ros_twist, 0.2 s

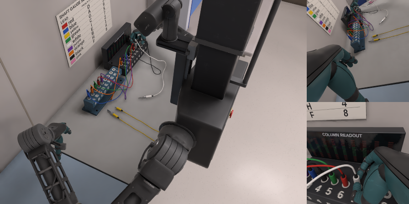R 581 -548 73, 1 62 -78, 100 2 2, 2, tips 18 33 107, 20 55 109, 7 45 62, -10 43 55. L 444 287 226, 0 0 -100, -34 94 0, 96, tips 15 12 123, 21 -106 124, 4 -106 125, -13 -107 122. Base. Camera -86 666 1148, 26 -60 -76, -90 -43 3

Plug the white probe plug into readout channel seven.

right_twist: {linear: {x: -0.003, y: -0.001, z: -0.014}, angular: {x: 0.00, y: 0.00, z: 0.00}}
right_gripper: {position: 0.000}
right_thumb: {thumb_x: 0.000, thumb_y: 0.000, thumb_z: 0.000}
right_index: {index_x: 0.000, index_y: 0.000, index_z: 0.000}
right_middle: {middle_x: 0.000, middle_y: 0.000, middle_z: 0.000}
right_ring: {ring_x: 0.000, ring_y: 0.000, ring_z: 0.000}
left_twist: {linear: {x: 0.000, y: 0.000, z: 0.000}, angular: {x: 0.00, y: 0.00, z: 0.00}}
left_gripper: {position: 0.096}
left_thumb: {thumb_x: 0.000, thumb_y: 0.000, thumb_z: 0.000}
left_index: {index_x: 0.000, index_y: 0.000, index_z: 0.000}
left_middle: {middle_x: 0.000, middle_y: 0.000, middle_z: 0.000}
left_ring: {ring_x: 0.000, ring_y: 0.000, ring_z: 0.000}
cmd_vel: {linear: {x: 0.000, y: 0.000}, angular: {z: 0.00}}
